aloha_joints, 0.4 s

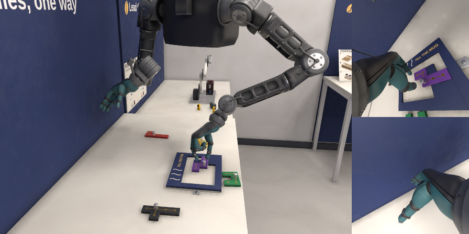R joints 3 11 -46 118 -40 -108 150, 437 -120 237, 74 8 -67, -11 -97 -24, 96, tips 15 -12 123, 21 106 124, 4 106 125, -13 107 122. L joints -30 52 -30 123 -10 -34 17, 289 230 63, 24 23 -94, -72 70 -1, 14, tips 15 -26 124, 15 -67 125, 7 -43 73, -10 -40 66. Torso joints 528. Base. Camera 1133 775 589, -73 -59 -34, -62 78 -1
[-0.532, 0.904, -0.521, 2.145, -0.183, -0.601, 0.304, 0.14, 0.015, -0.026, 0.124, 0.015, -0.067, 0.125, 0.007, -0.043, 0.073, -0.010, -0.040, 0.066, 0.046, 0.191, -0.809, 2.062, -0.703, -1.887, 2.613, 1.00, 0.015, -0.012, 0.123, 0.021, 0.106, 0.124, 0.004, 0.106, 0.125, -0.013, 0.107, 0.122, 0.528, 0.000, 0.000, 0.000]

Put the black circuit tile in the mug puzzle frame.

[-0.221, 0.878, -0.621, 2.002, 0.042, -0.637, 0.166, 0.14, 0.015, -0.026, 0.125, 0.015, -0.067, 0.126, 0.006, -0.044, 0.075, -0.010, -0.040, 0.066, 0.046, 0.190, -0.809, 2.062, -0.703, -1.887, 2.613, 1.00, 0.015, -0.012, 0.123, 0.021, 0.106, 0.124, 0.004, 0.106, 0.125, -0.013, 0.107, 0.122, 0.528, 0.000, 0.000, 0.000]
